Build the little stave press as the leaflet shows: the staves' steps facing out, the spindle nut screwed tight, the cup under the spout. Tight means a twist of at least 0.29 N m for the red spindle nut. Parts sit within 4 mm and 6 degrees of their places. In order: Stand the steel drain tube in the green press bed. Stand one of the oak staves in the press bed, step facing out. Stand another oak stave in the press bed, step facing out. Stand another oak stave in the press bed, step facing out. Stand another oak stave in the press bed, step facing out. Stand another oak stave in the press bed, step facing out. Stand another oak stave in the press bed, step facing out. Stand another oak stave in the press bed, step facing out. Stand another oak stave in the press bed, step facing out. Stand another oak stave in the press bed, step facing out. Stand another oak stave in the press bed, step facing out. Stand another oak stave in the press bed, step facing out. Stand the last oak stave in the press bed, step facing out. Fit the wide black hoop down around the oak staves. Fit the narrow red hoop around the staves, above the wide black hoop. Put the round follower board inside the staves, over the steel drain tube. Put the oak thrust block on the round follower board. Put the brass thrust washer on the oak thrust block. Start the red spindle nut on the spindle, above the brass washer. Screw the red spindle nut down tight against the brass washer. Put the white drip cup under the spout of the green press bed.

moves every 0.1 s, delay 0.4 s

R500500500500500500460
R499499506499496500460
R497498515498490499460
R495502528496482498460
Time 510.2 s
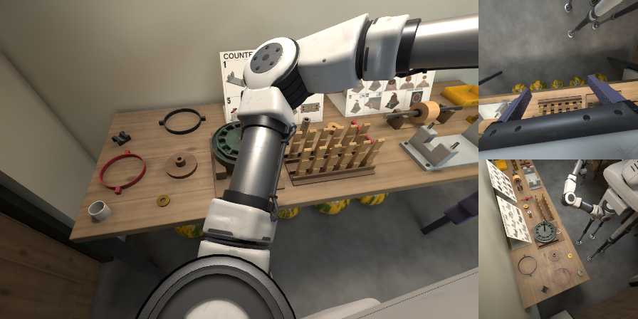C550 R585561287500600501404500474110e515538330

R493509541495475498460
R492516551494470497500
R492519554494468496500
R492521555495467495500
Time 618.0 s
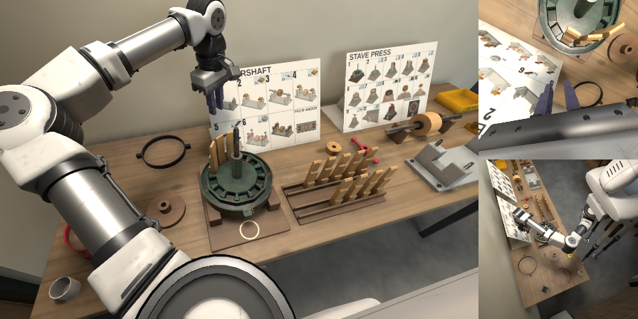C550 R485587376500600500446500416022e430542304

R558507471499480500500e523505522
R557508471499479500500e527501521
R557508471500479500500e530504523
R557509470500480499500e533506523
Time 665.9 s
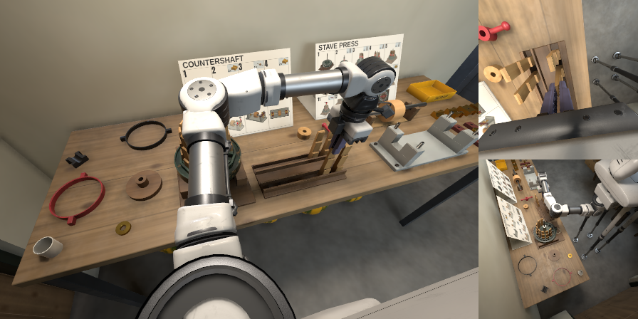C550 R570609358499600500526501403007e483557338

R480459498500505500500e486485494
R461466496500507500500e468488491
R447477495500509500500e454494488
R442486494500509500500
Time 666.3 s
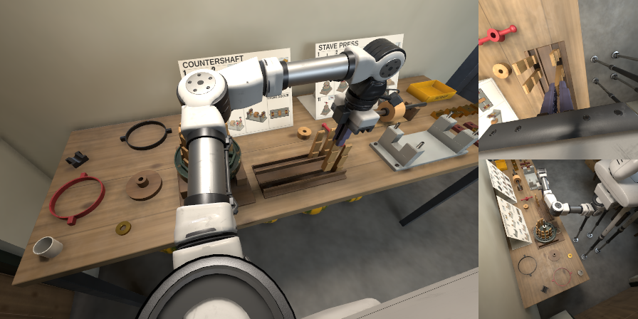C550 R570598358500600501525501403007e483553337

R439493494500509501500e446498479
R438495494499508501500e445491472
R438496493499508500500e447494469
R438496493500509500500
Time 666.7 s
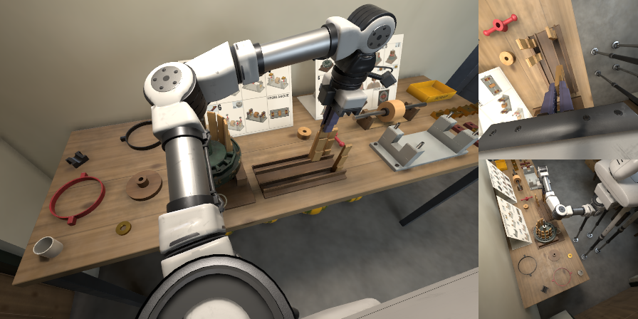C550 R553585357500600501514501401007e472548334

R438497494500509501500e452499463
R438497494500508501500e455496459
R438497494500508500500e459501459
R438497494499508500500e462497454
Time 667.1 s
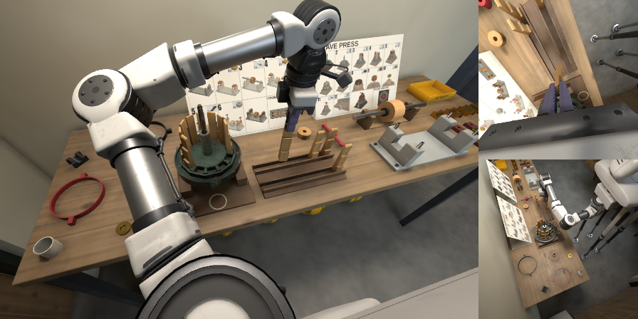C550 R528583354500600501502501400007e449546323

R438497494499508500500e467498454
R438497494500508501500e471497453
R440499494500508501500e475498454
R445501494500508501500e480503460
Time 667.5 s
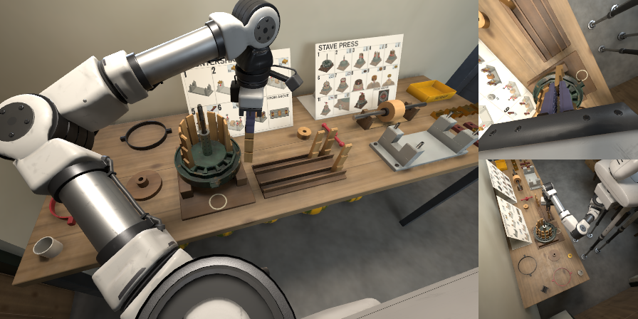C550 R505582351500600502491502400007e430547307

R462507496500505500500e486509474
R480512498500503500500e493503484
R493510500e498497492
R499504500
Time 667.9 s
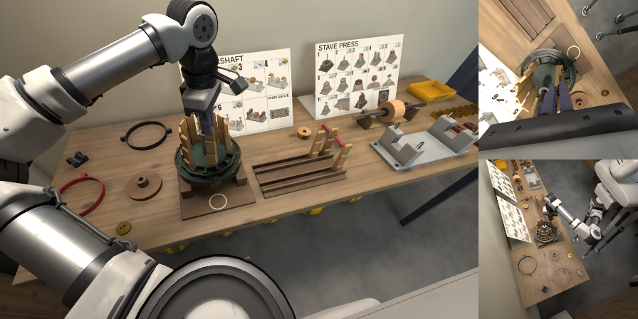C550 R477581348499600501479501402007e417546287

hold
hold
R501504499500499501500
R502509498499498501500
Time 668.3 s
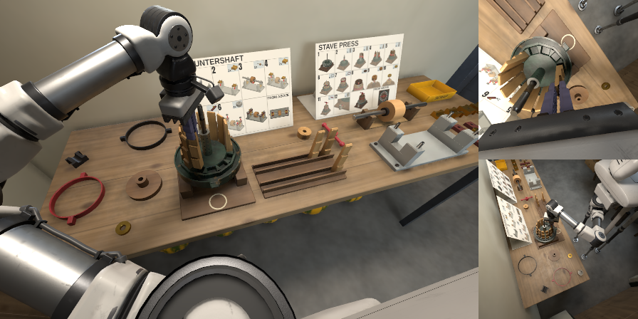C550 R469585347500600501474501403007e413547279

R501512498
R500513499
R500512500
R500511500
R500507500
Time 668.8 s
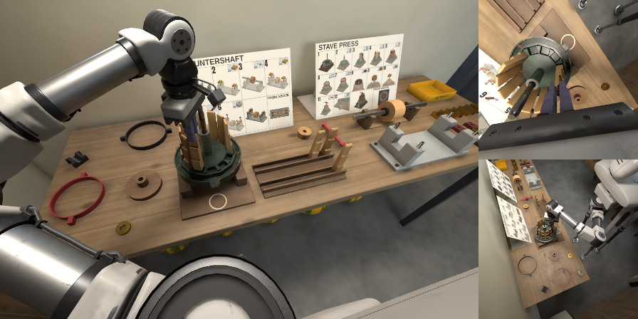C550 R469586347498600500476500403007e413547279

hold
hold
R500501500500500500514
R500501500500500500511
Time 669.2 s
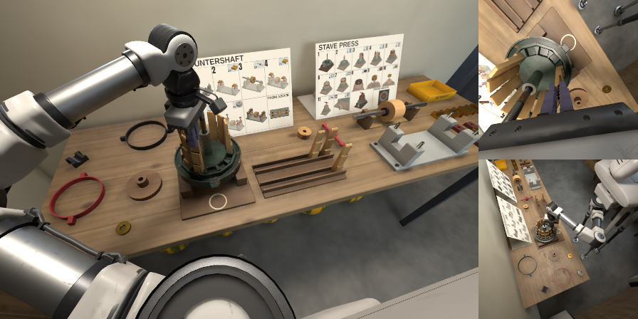C550 R469591347499600500476500403007e413549279

hold
hold
R500493500
R500482500
R510479503500498500504
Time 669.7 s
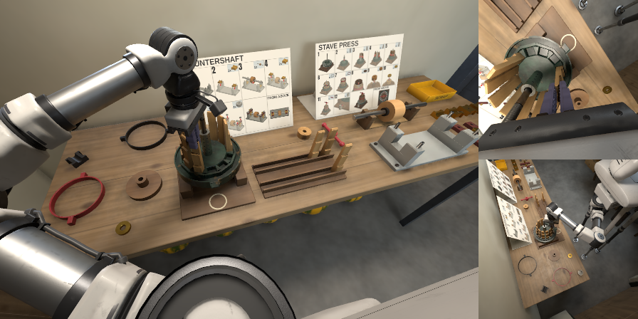C550 R469592347499600500476500403008e413550279

R529484509500495500500
R546494514500493500500
R554502516500492500500
R557507516500491500500
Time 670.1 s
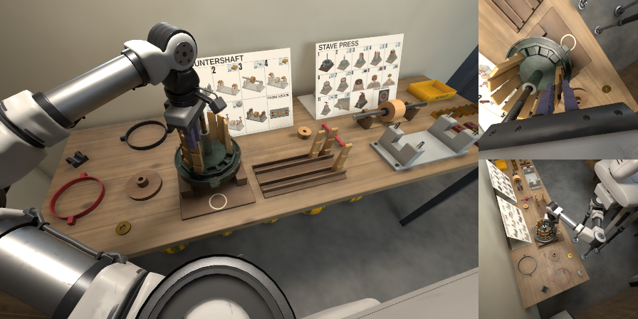C550 R469590347499600500476500403018e413548279

R557508517500491500500
R558508517500492499500
R558508517500492499500e536506544
R558509517500491499500e539511544
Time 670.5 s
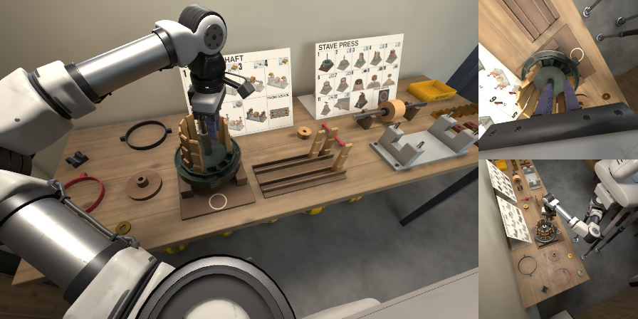C550 R485585352499600500485500401022e421542291

R557510517500491500500e543507540
R557509517501492500500
R558509517501492500500
R557510518501491499500
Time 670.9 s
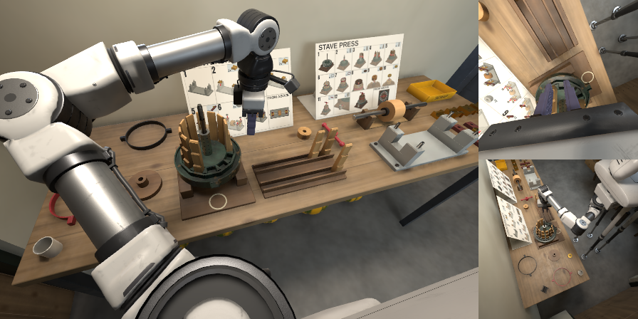C550 R509589359499600500497500400022e435540309

R557510518500491499500
R556511517500492499500
R554512516501492500500
R545513514501493500500
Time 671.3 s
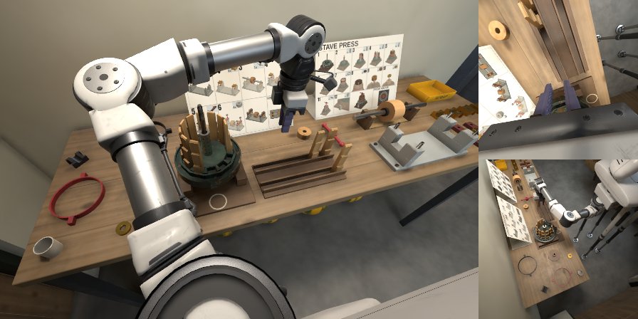C550 R533593366499600499510500400022e455542325

R531514510501496500500
R516511506501498499500
R505506503
hold
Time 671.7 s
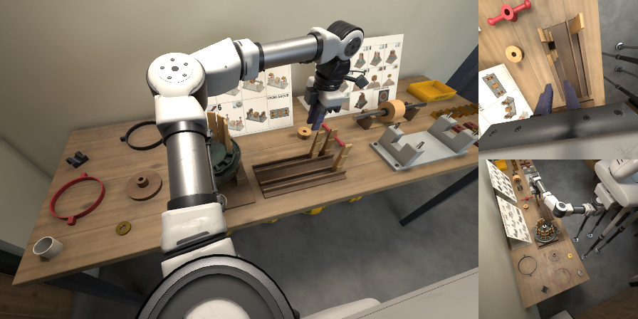C550 R556597373499600499522499402022e476544334

R500500500500500500500
hold
hold
R499508501
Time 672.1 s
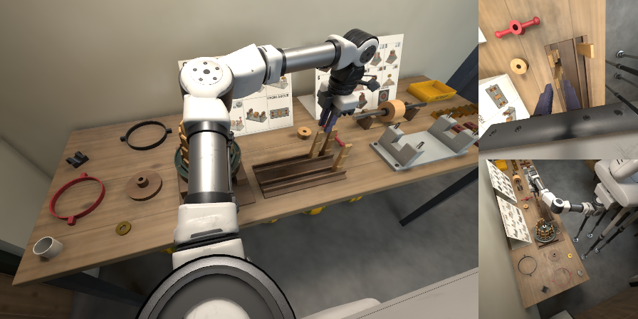C550 R565601376500600500526500404022e485547336

R499515502
R499518502
R500515500
R500509499
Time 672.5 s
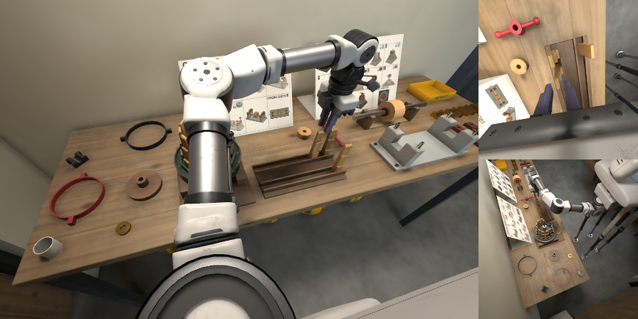C550 R565601376500600500526500404022e485547336

hold
hold
R500500500500500500478
hold
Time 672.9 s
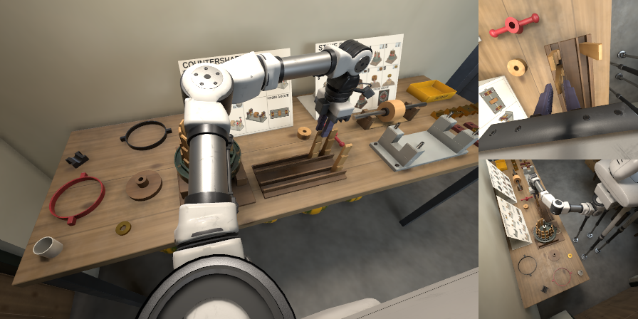C550 R565607377500600500526500404022e485550337

hold
hold
hold
hold
hold
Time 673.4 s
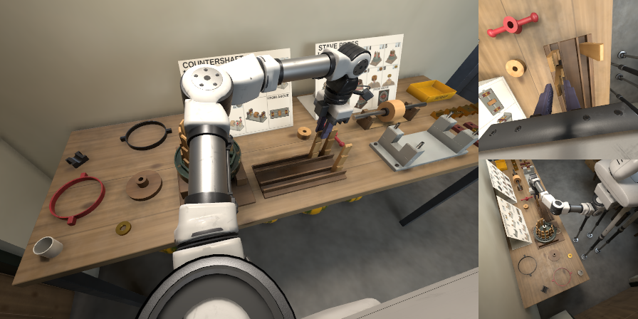C550 R565608376500600500526500404022e484550337

hold
R500488500
R500474501
R500461501
R496457499
R479460493
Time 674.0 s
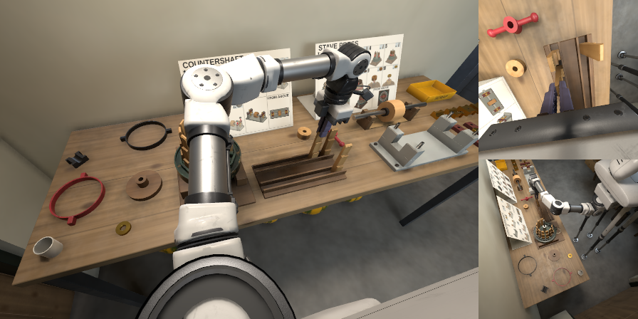C550 R565608376500600500526500404007e484550337

R460466487
R446477483
R441487481
R439493480
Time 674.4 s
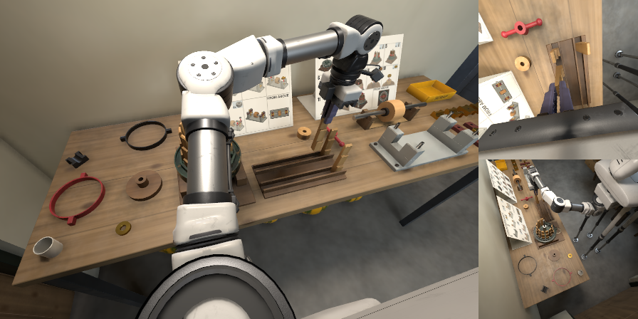C550 R564592376500600500526500404007e485544335

R439495479
R439497479
R439497479
R438497480
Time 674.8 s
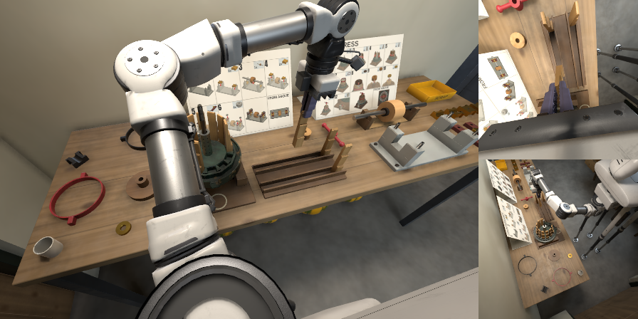C550 R542584369500600500526500404007e466538328

R438497480
R439497479
R439497479
R440499480
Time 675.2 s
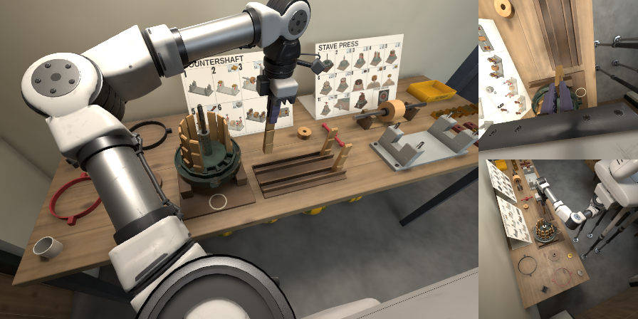C550 R520583361500600500526500404007e444537315

R445502482
R461508487
R479513493
R493511498
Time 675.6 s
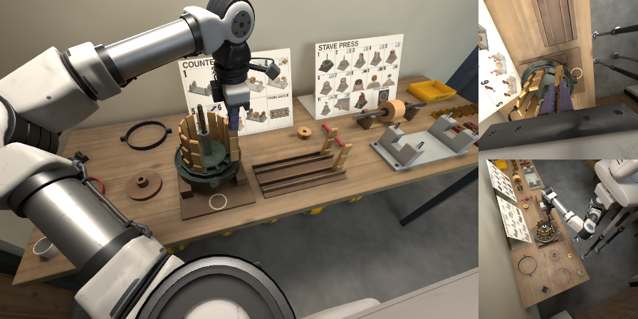C550 R492581351499600500526500404007e426539297

hold
R500500500
hold
R500501500
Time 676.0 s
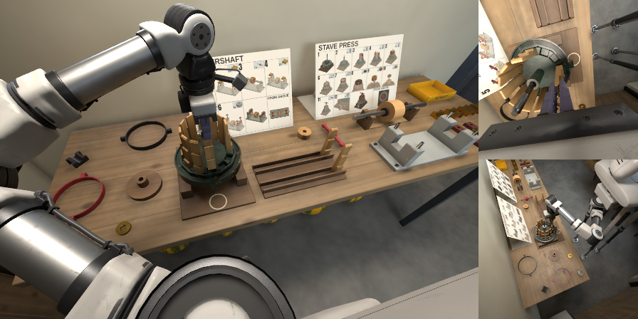C550 R478584347499600499526500404007e417544285

R500504500
R500508500500499500500
R500511500
R500513500
R500512500
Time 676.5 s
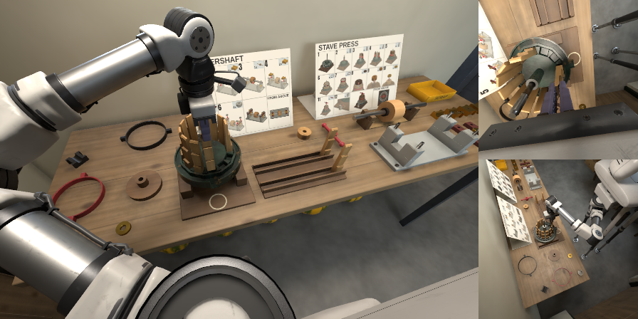C550 R478585347499600499526500404007e416545284

R500510500
R500506500
hold
hold
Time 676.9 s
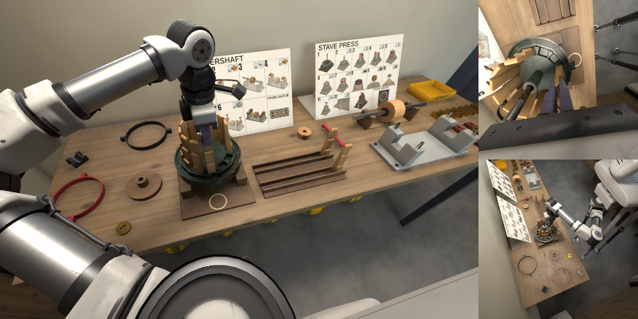C550 R478589347499600499527500404007e415547284

R500501500500500500514
R500501500500500500511
hold
hold
R500493500
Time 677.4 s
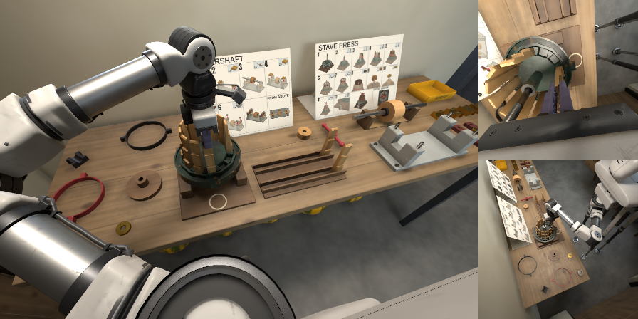C550 R478592347499600499527500404007e415548284

R500481500
R511478502500500500504
R532485504
R550495507
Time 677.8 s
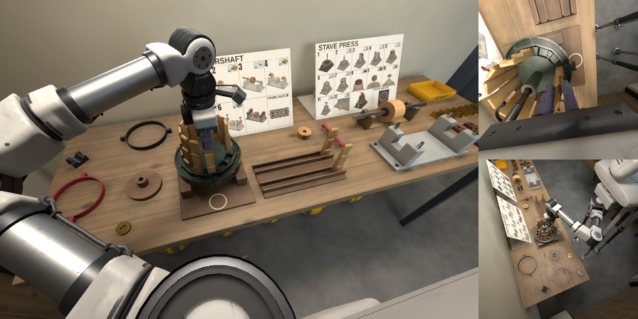C550 R478592347499600499527500404018e415548284

R559503508
R562507508
R562508508
R562508508
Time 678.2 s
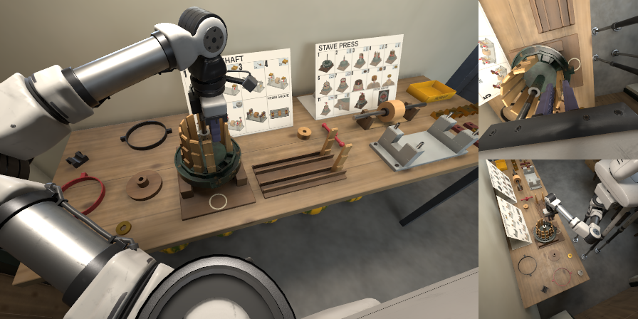C550 R483585348499600500527500404018e419544288

R562509508e541510544
R562509508e545515544
R562510509
R562509509
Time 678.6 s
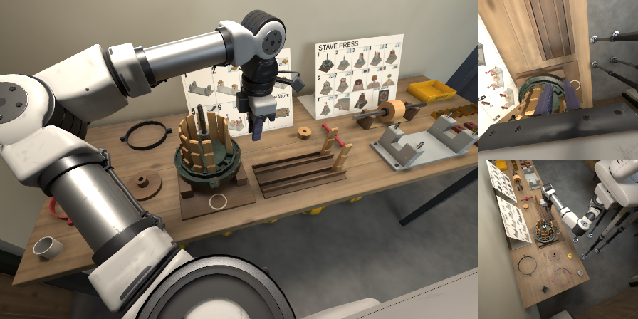C550 R511588352499600499527500404022e432539305

R562509508
R561509508
R561510509501501500500
R560511509
